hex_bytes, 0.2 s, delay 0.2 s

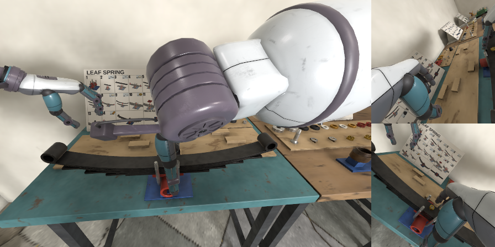R -37 275 261, 0 100 0, -18 0 98, 81, tips 22 -11 153, 21 127 154, 9 54 93. L -335 229 428, 19 97 18, -69 26 -68, 57, tips 21 -19 153, 30 -97 155, 6 -96 155. Base. Head -4 31. Camera 399, 0 52 86, 100 0 0

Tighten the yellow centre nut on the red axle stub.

8008008008008008004F2800800800800800800800800800800800800800800800861800800800800800800800800800800800800800800
